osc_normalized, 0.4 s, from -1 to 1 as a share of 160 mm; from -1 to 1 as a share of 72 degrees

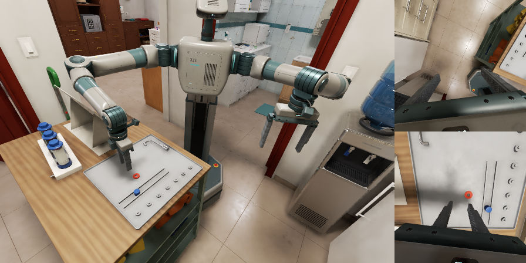R 597 -290 84, 0 0 -100, 64 77 0, 47. L 587 346 297, 0 0 -100, 0 -100 0, 128. Base. Camera 1141 53 727, -80 -4 -60, -11 99 8

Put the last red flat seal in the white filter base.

[0.002, 0.165, -0.183, -0.003, 0.004, 0.086, 0.27, 0.000, 0.003, -0.001, 0.000, 0.000, 0.000, -1.00, 0.000, 0.000, 0.000]
